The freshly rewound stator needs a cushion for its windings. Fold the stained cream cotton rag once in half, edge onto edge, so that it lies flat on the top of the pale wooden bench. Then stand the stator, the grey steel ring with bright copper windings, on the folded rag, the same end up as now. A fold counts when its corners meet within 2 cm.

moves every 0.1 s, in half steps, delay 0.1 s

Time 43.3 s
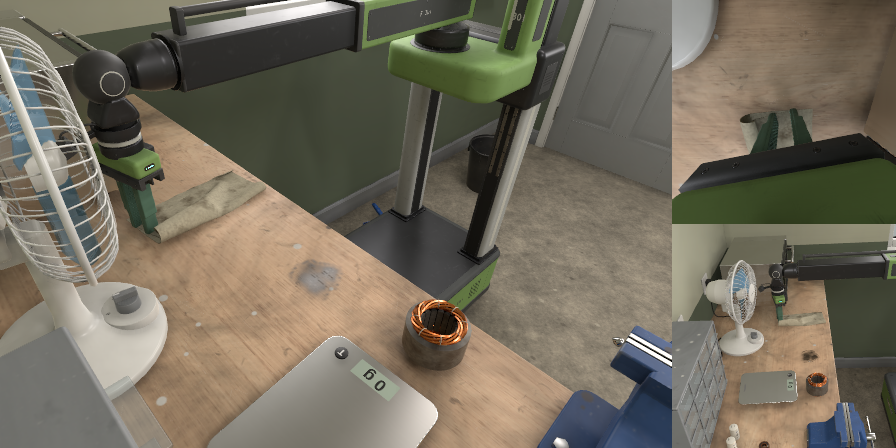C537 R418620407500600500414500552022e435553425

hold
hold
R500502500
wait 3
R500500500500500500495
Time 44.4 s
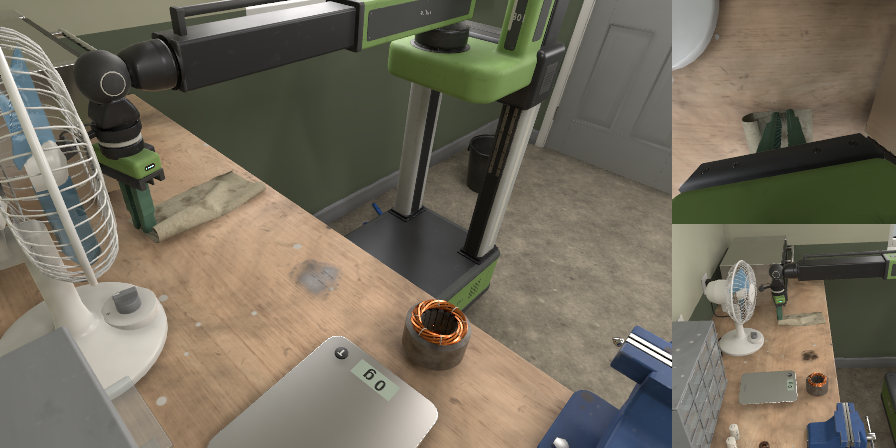C537 R418620406500600499414501552011e435553425

R507502495
R506500497500500500495
R507500495
R507500495
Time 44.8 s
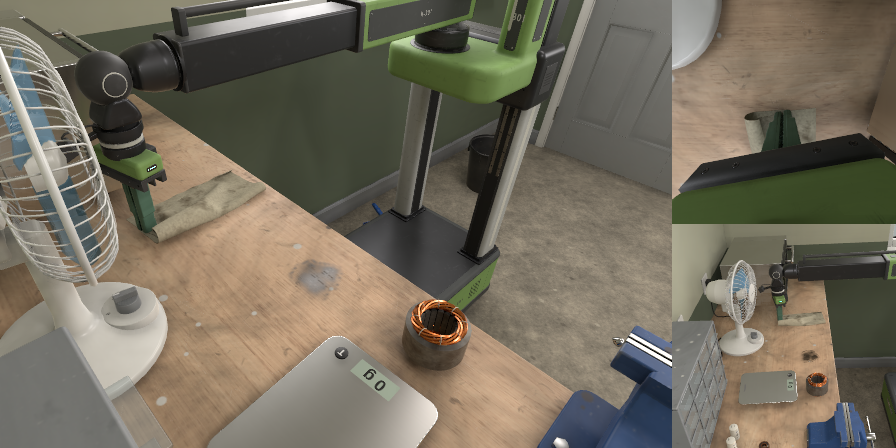C537 R419620406500600500414500552002e436554424

hold
hold
hold
hold
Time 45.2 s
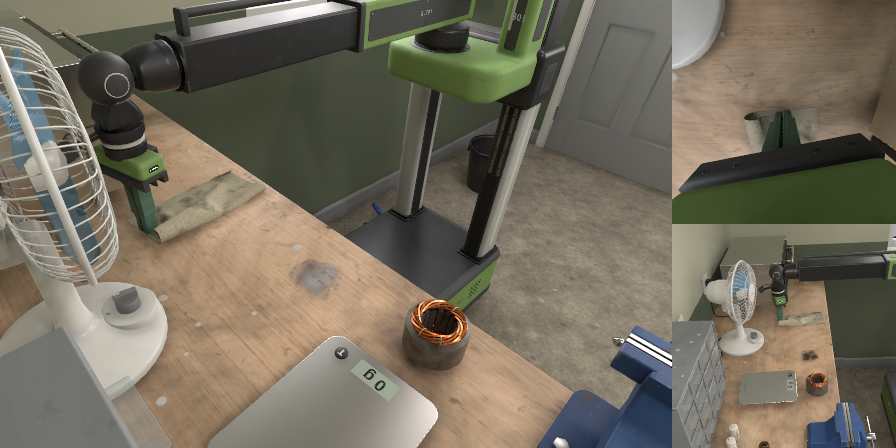C537 R420620406500600500414500551002e437553424

R500498498
R500490498e502490500
R500482498e502482500
R500482500e502482500
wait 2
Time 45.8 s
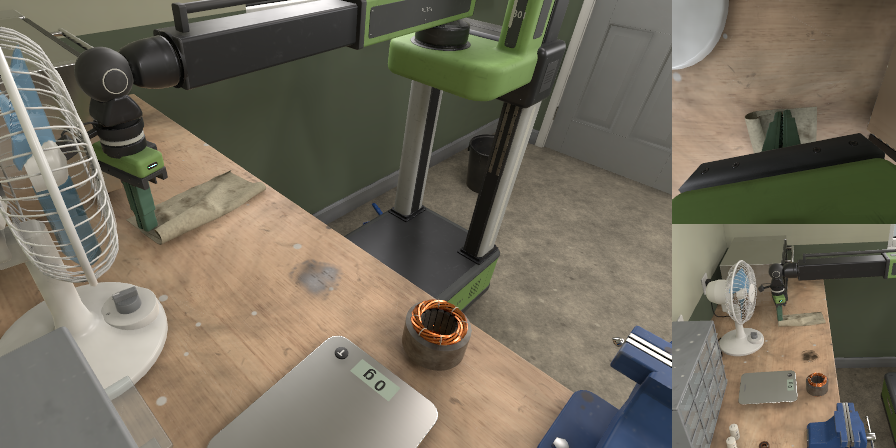C537 R420618405500600500414500551002e437551424

hold
hold
R491500507500504500500
R482500514500510500500
R467500524500516500500
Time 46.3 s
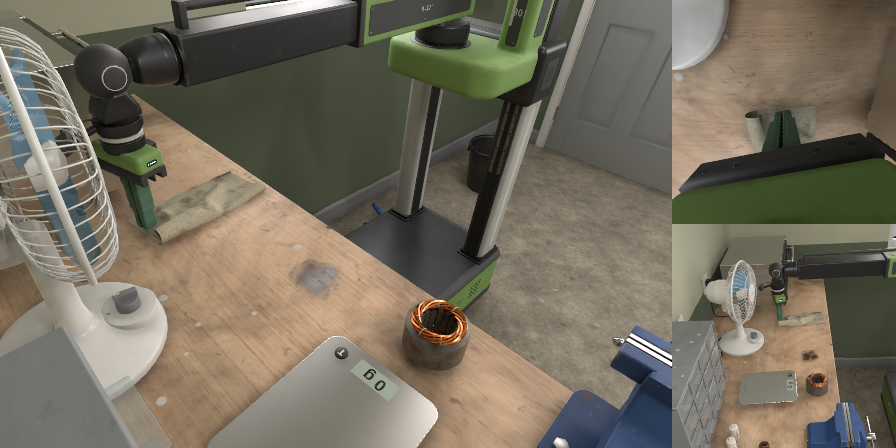C537 R419618406500600500415500552002e437551424

R458500531500520500500
R458500531500520500500
R467500526500516502500
hold
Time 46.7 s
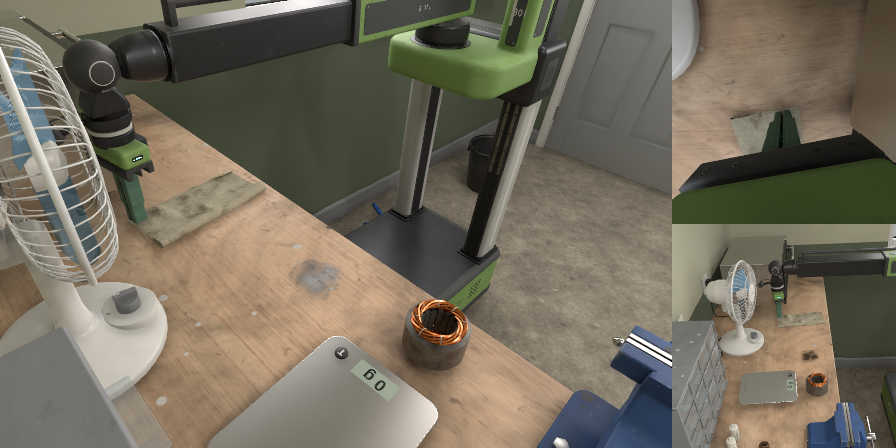C537 R413618410501600500420501560002e431551428

R489500509
hold
hold
R500500500
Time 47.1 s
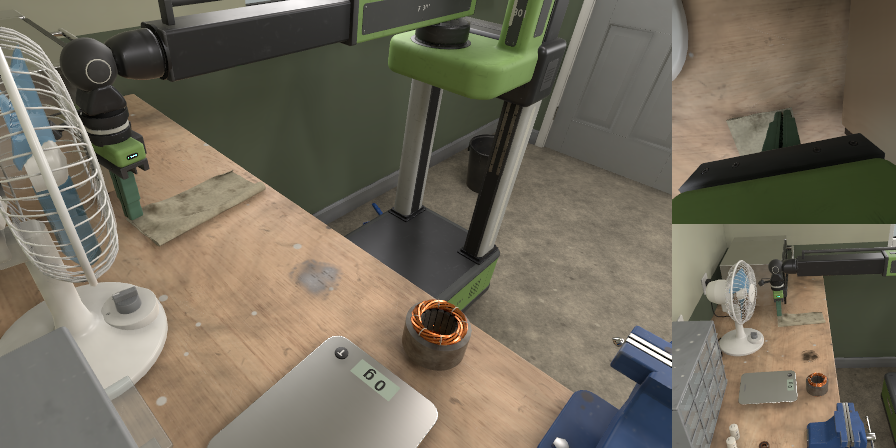C537 R411618412500600500422500563002e430551429

hold
R500500500500500500520
hold
hold
hold
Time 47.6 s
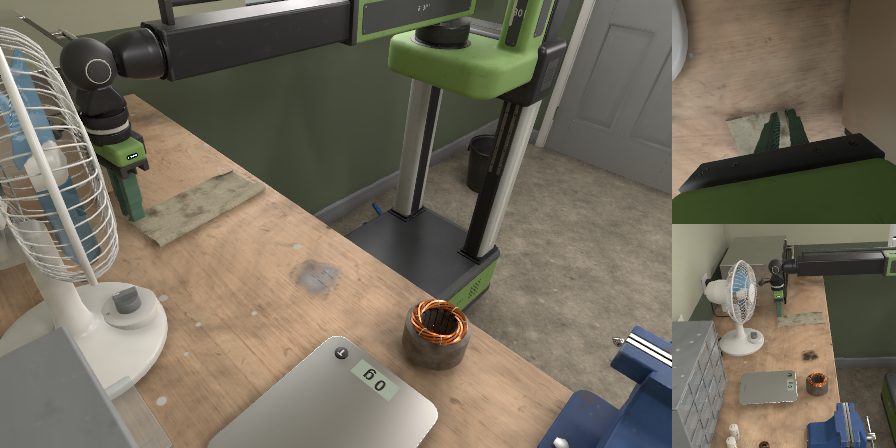C537 R411618412500600500422500562022e430551430

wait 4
R500496500
R500482500e498482498
R500464500e498464498
R500444500e498450498
R500432500e498442498
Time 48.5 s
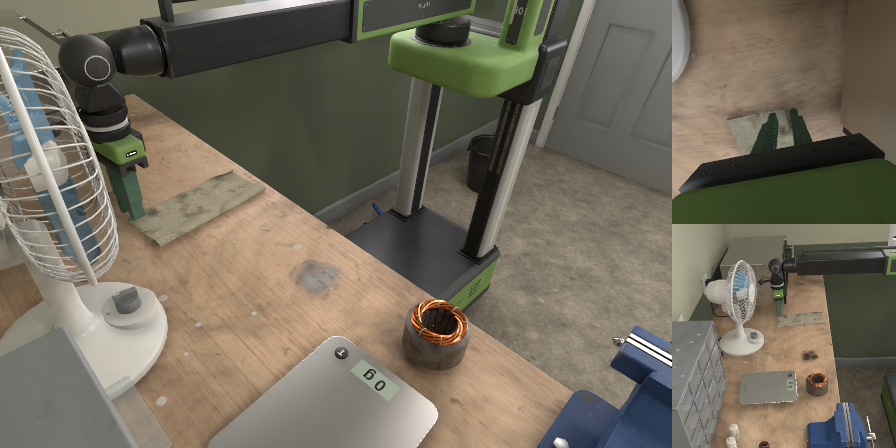C537 R411616412500600500422500563022e430549430

R500426500e498440498
R500428500e498438498
R500436500e498440498
R500454500e498454498
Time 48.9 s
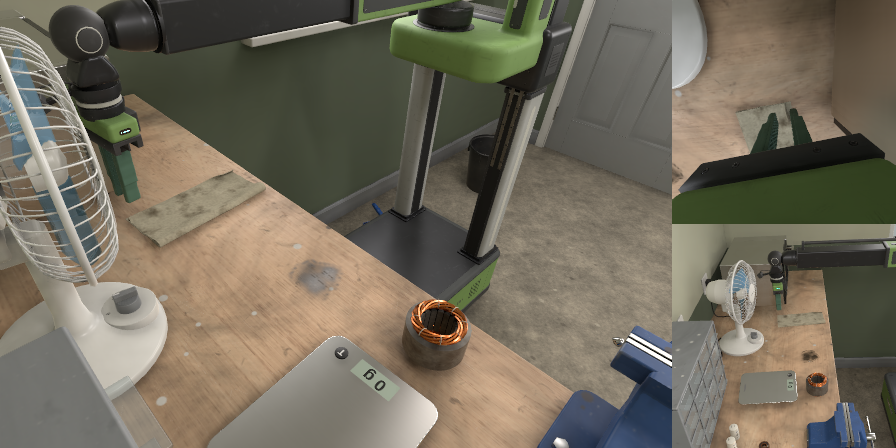C537 R411606412500600500422500563022e430539430

hold
hold
hold
R528500485500498500506
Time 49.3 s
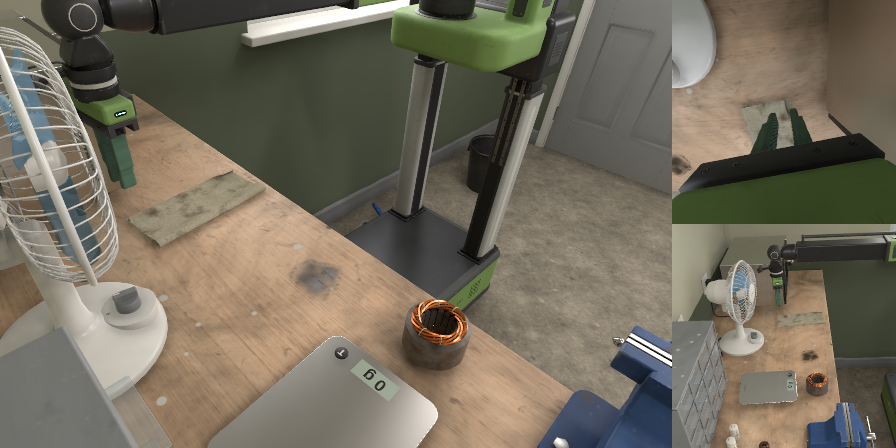C537 R411600412500600500422500563022e430533430

R558500469500494500517
R599500446500488500500
R627500431500484500515
R649500421500482500500
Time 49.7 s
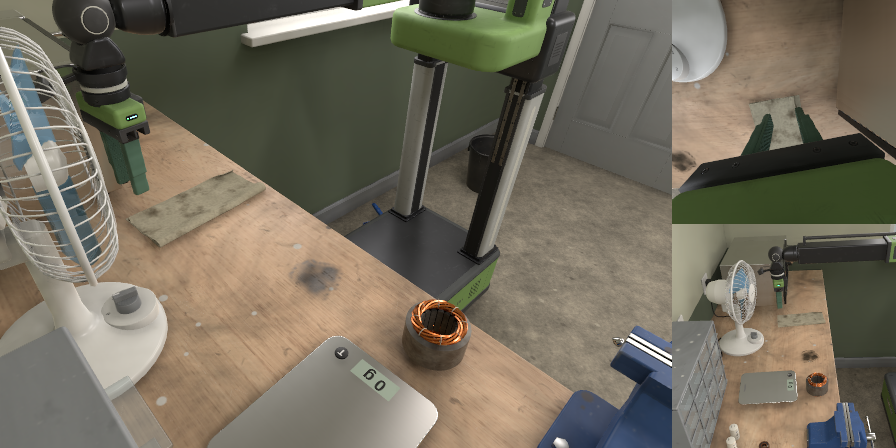C537 R418601408499600500420500561039e436534426

R655500416498482500511
R659500415498482500500
R657500414498482500512
R659500415498480498500
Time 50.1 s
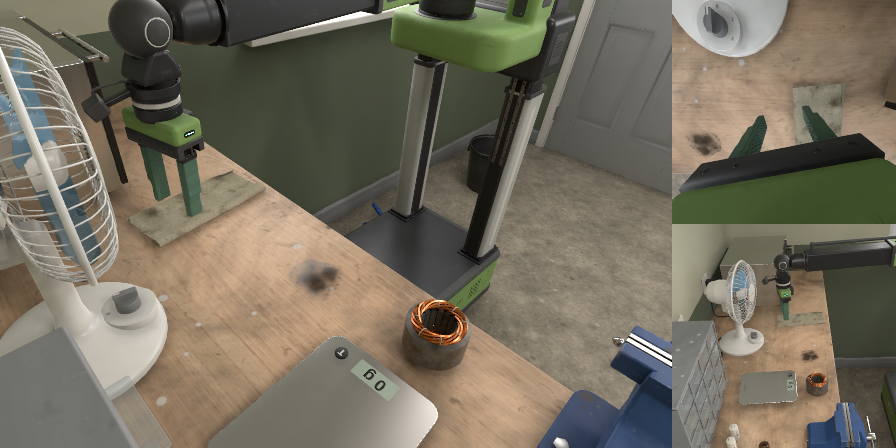C537 R442601395499600499415500552062e458534416

R657500414498480498511
R659500415498480498500
R657500414500482500511
R659500415500482500500
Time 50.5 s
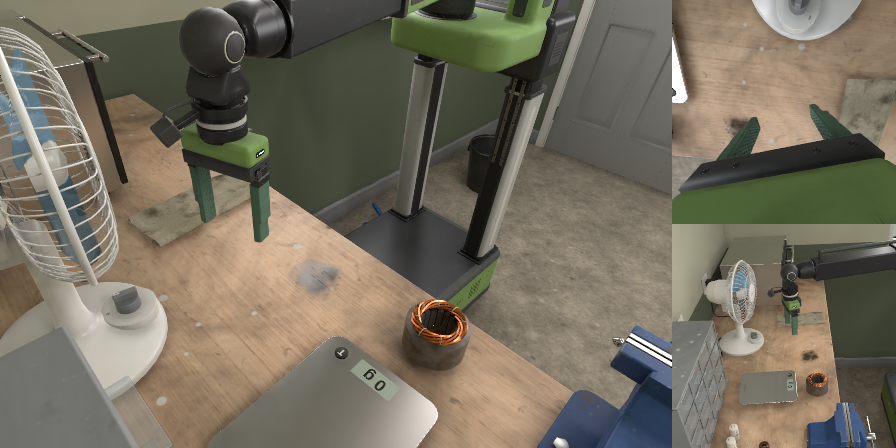C537 R467601381499600499410500543086e480534404

R657500414498482500511
R659500417498480500500
R657500416498480500500
R659500415498480500500
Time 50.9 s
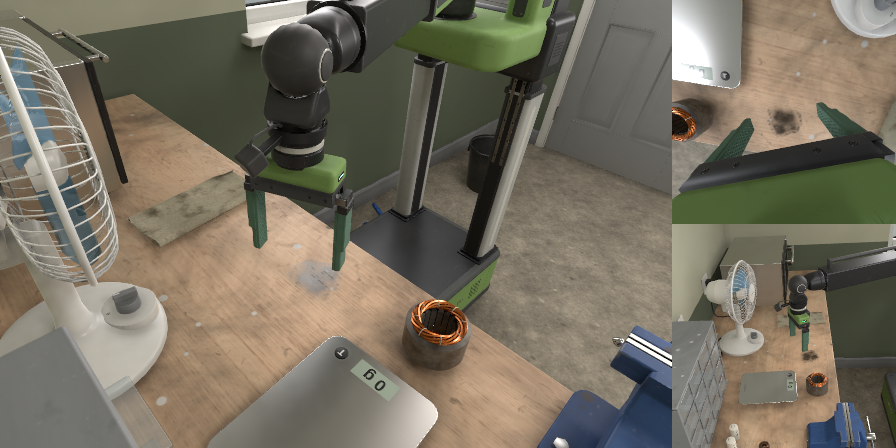C537 R492601368499600498406500533108e502534392

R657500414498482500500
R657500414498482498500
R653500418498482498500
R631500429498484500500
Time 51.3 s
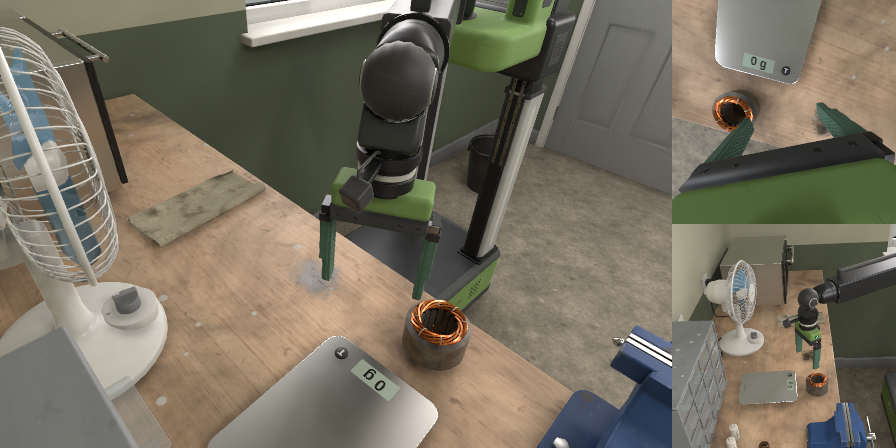C537 R517601354499600498403499523108e524534380

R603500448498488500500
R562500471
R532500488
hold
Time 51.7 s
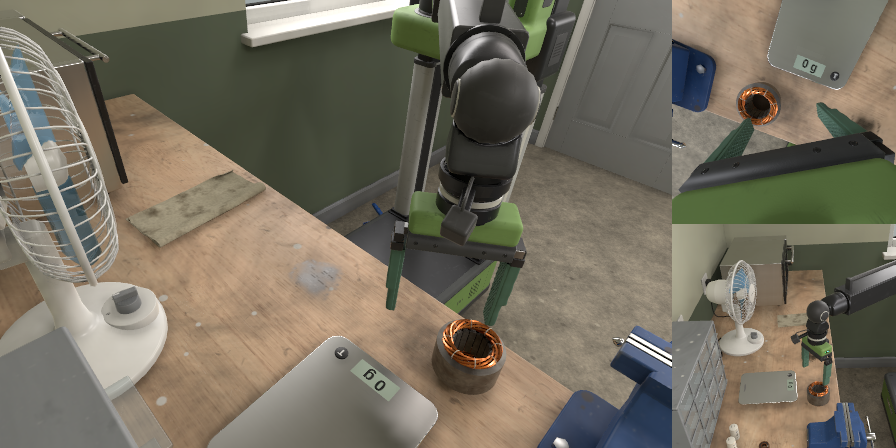C537 R536601344499600497401499516108e540534371

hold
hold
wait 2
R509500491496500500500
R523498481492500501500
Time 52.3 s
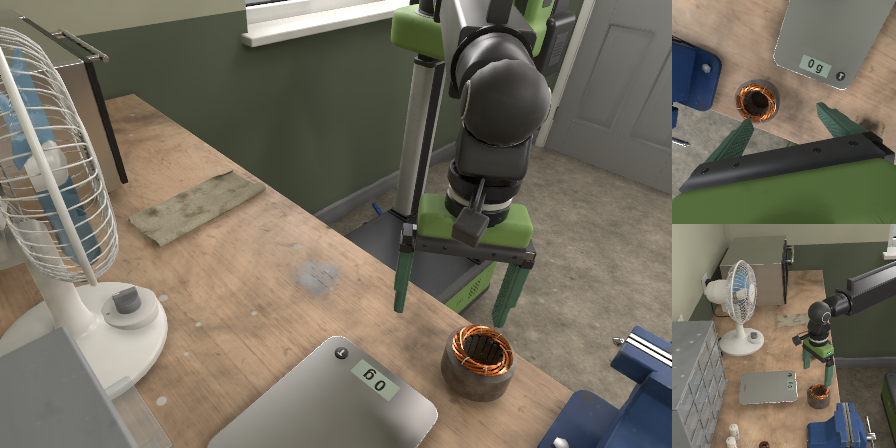C537 R537600344499600497401500516108e541534371

R538498468488500501500
R549496462486500502500
R547496461486500500500
R538496468488500501500
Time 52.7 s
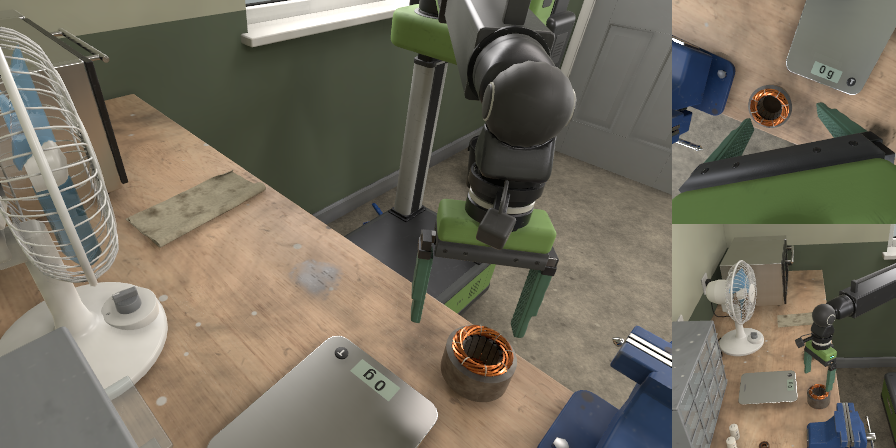C537 R543600339499600491401500516108e546534370

R524498481
hold
hold
hold
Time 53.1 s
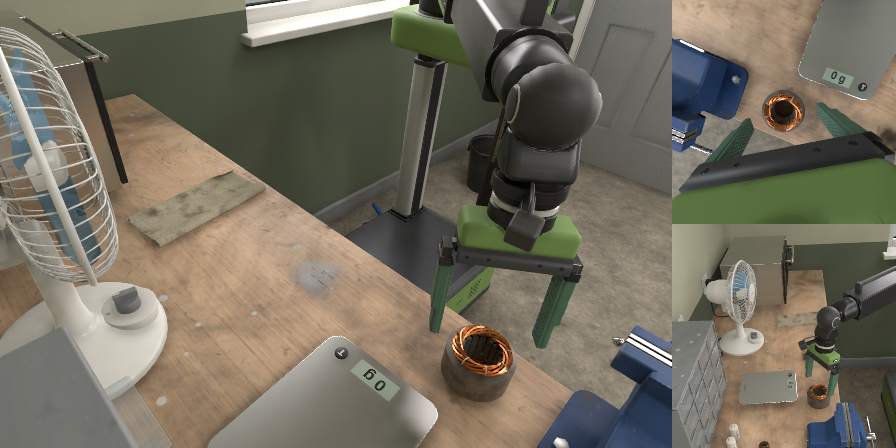C537 R547600336499599486401501516108e550534370

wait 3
R498510500e500510500
R500526500e500526500
R500548500e500544498
R500562500e500554496
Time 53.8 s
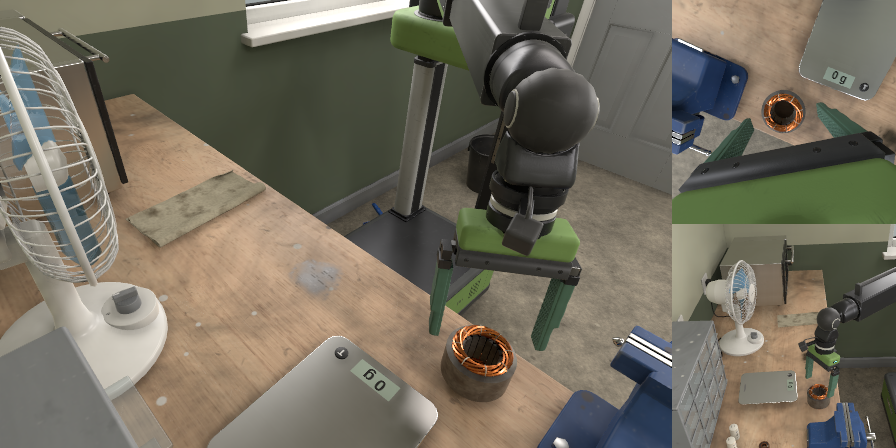C537 R547602336499599486401501516108e550535370

R500570500e500560496
R500566500e500562498
R500556500e500556500
hold
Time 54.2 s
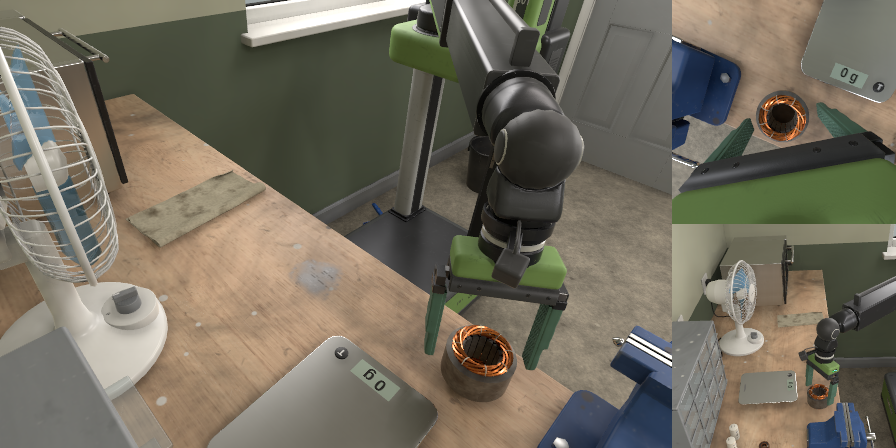C537 R547612336499599487401501516108e550544369

hold
hold
hold
R500500500500500500460
R500500500500500500460
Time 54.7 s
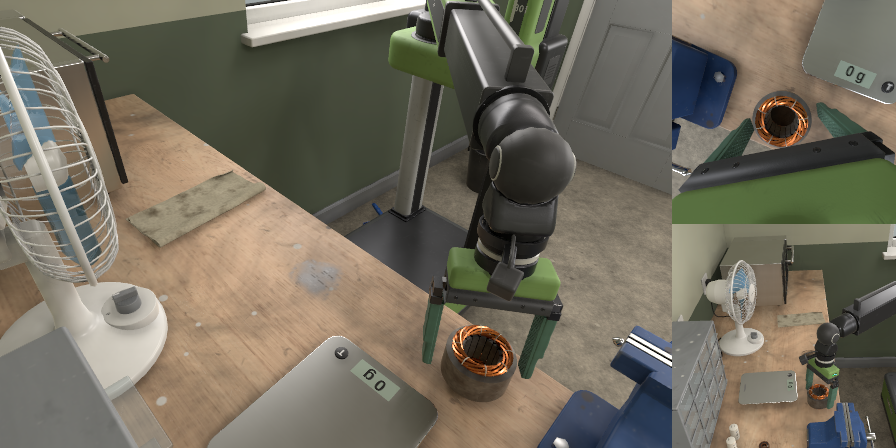C537 R547615336499599486401501516108e550548370

R500500500500500500460
R500500500500500500460
R498500500500500500490
R498500500500500500490
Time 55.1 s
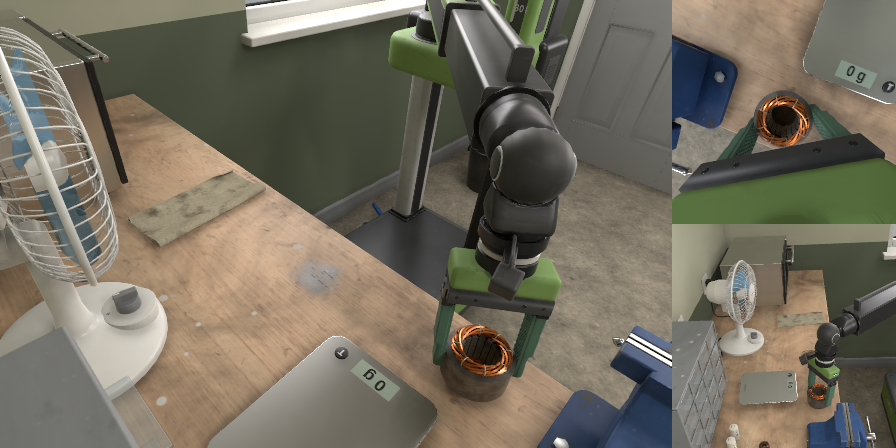C537 R547615336499599486401501516084e550548370

R498500500500500500490
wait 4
R498496500
R498482500e500482500
R498464500e500464500
R500446502e500450500
R500438504e500442502
R500440502e499452506
